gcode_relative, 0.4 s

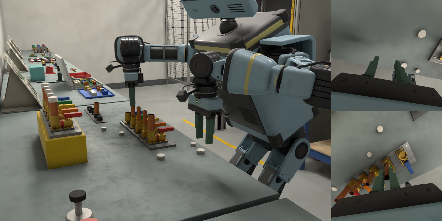R 483 -104 114, -1 0 -100, -33 -94 0, 14. L 406 316 90, 0 0 -100, 2 -100 0, 44. Base. Camera 877 1118 408, -39 -89 -25, -91 40 -1

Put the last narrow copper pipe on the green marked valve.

T1 G91 G1 X0.5 Y-1.0 Z-7.6 A0.0 B0.0 C0.0 S9.1
